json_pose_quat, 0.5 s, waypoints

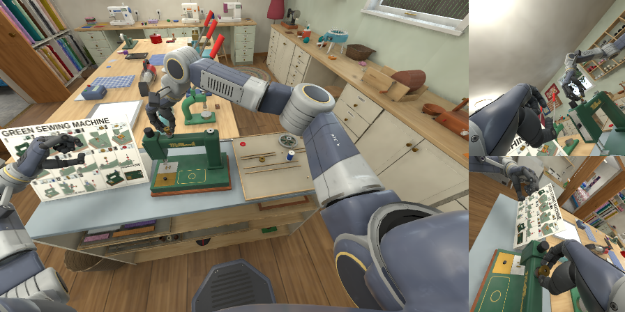R 566 131 272, 0 0 -100, 47 88 0, 17, tips 14 29 124, 24 61 125, 5 62 125, -10 43 56, -22 42 51. L 515 365 273, 46 -79 -41, -23 34 -91, 12, tips 17 -28 106, 17 -66 108, 6 -43 74, -10 -40 66, -21 -39 59. Base. Head -11 50. Camera 110 -13 622, 63 -13 -77, -20 -98 0
{"right": {"position": [0.566, 0.131, 0.272], "rotation": [0.000, -0.242, -0.970, 0.000], "gripper": 0.017, "thumb": [0.014, 0.029, 0.124], "index": [0.024, 0.061, 0.125], "middle": [0.005, 0.062, 0.125], "ring": [-0.010, 0.043, 0.056], "little": [-0.022, 0.042, 0.051]}, "left": {"position": [0.515, 0.365, 0.273], "rotation": [0.136, -0.229, 0.807, -0.527], "gripper": 0.012, "thumb": [0.017, -0.028, 0.106], "index": [0.017, -0.066, 0.108], "middle": [0.006, -0.043, 0.074], "ring": [-0.010, -0.040, 0.066], "little": [-0.021, -0.039, 0.059]}, "base": [0.000, 0.000, 0.000], "head": [-0.200, 0.869]}

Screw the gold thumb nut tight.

{"right": {"position": [0.566, 0.130, 0.273], "rotation": [-0.003, -0.413, -0.911, 0.001], "gripper": 0.003, "thumb": [0.017, 0.052, 0.116], "index": [0.022, 0.050, 0.121], "middle": [0.006, 0.052, 0.121], "ring": [-0.011, 0.042, 0.056], "little": [-0.021, 0.042, 0.051]}, "left": {"position": [0.515, 0.364, 0.273], "middle": [0.006, -0.044, 0.073]}, "base": [0.000, 0.000, -0.001]}
